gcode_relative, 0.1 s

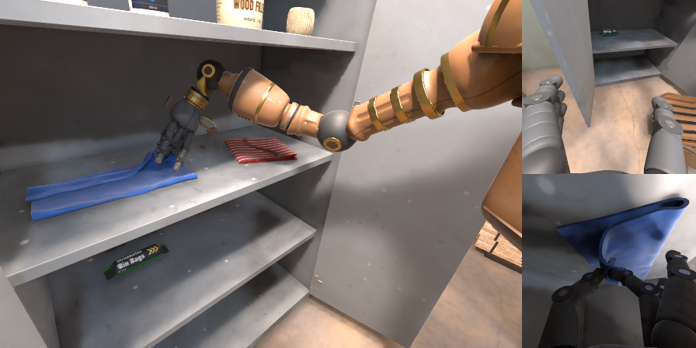R 708 -448 817, 51 33 -79, -54 84 1, 2, tips 0 -14 144, 23 86 142, 0 5 142, -23 84 143. L 404 342 642, 42 -80 -42, -89 -46 -1, 126, tips 0 76 145, 23 -74 147, 0 -74 147, -23 -74 147. Camera 435 136 1074, 2 -89 -46, -100 -5 7

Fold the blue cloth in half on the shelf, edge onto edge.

T1 G91 G1 X0.2 Y-3.8 Z-7.0 A0.3 B0.6 C-0.2 S0.0
T1 M100 (middle) 0.0 -1.2 -0.2
